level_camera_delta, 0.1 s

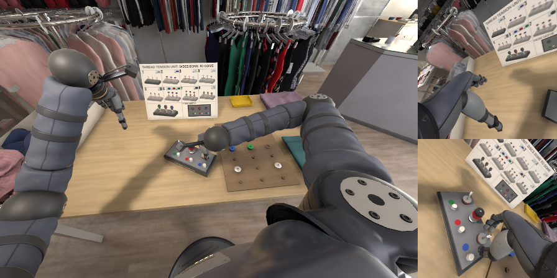R -19 482 359, 0 100 0, -24 0 97, 41, tips 15 19 124, 24 75 125, 7 75 125, -10 40 66, -21 39 60. L -305 309 391, 0 100 0, 47 0 -88, 96, tips 15 12 123, 21 -106 124, 4 -106 125, -13 -107 122, -28 -104 102. Base. Camera 546, 0 74 67, 100 0 0

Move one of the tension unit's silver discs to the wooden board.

R500505499500500500496t500502500i500498500m499500500r499500500l500501500 L500500500 B500500500
